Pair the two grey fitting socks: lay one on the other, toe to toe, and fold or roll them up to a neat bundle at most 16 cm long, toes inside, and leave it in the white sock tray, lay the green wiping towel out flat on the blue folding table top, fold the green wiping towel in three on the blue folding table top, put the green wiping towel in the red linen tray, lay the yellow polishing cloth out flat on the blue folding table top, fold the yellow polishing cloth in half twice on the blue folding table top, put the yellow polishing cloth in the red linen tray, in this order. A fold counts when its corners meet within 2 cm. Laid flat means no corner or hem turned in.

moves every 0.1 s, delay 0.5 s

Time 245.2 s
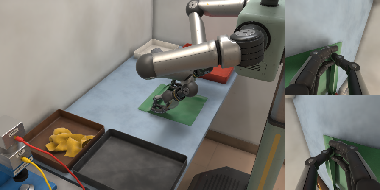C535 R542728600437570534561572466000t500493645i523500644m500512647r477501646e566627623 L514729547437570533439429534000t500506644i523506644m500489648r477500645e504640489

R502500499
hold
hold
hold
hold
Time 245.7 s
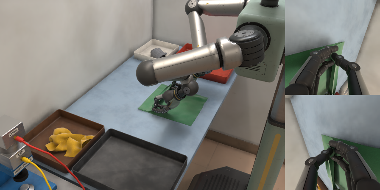C535 R543728599438571534562571466000t500494645i523500644m500512647r477501646e565626622 L515729547439572533437430534000t500506644i523506644m500489648r477500645e504642485

L503498500
hold
hold
Rt500510495
hold
Rt500509495i500501500m500493497r500498498 Lt500493496i500498500m500509496r500501499
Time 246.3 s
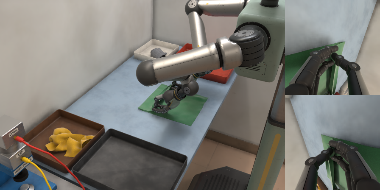C535 R543729599438571534562571466000t500494645i523500644m500512647r477500646e565626622 L515728547439572533437430535000t500506644i523506644m500489648r477500645e504642485

Rt500501498i500507502m500499499r500505500 Lt500501499i500490502m500503497r500493501
Rt500489500i500517503m500506500r500516501 Lt500512501i500479503m500494498r500483502
Rt500484500i500520502m500509500r500518501 Lt500517502i500482502m500490499r500481502
Rt500484501m500509500r500516501 Lt500517501i500481501r500484501
Lt500510500
Rt500495500 Lt500505500
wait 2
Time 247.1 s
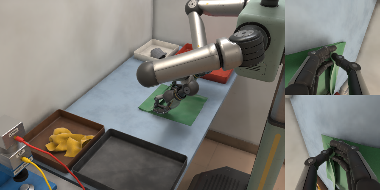C535 R543729599438571534562571466006t500490644i523509646m500514647r477508646e565626622 L515728547439572533437430534005t500510644i523494646m500487646r477491646e504643484

hold
hold
hold
hold
hold
hold
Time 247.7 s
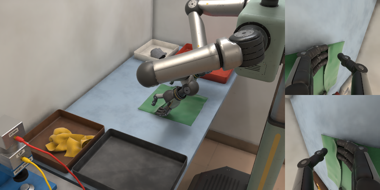C535 R543729599438571534562571466026t500477645i523521647m500521646r477521647e565626622 L515728547439572533437430534026t500523645i523479646m500479647r477479647e504643484

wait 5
R504496499498500497500t500497500i500503500m500503500r500503500 L504497500498500498500t500503500i500497500m500497500r500497500
R506494498497500494500i500504500r500504500 L506495498497500495500
R509492497496500492500t500497500m500503500 L508494497496500492500t500503500i500497500r500497500e495487501
R511492496495500490500 L509493496495501491500e493476507
R509493497494500489500e518481529 L508494497494500490500e492472505
R507494497493500489500e524491535 L506495497494500489500e495472501
R506496497493500489500e525499533 L507496498494500488500
R506497497494500488500e524503529 L507496497493500488500
R506496497494500488500 L506495497494500489500
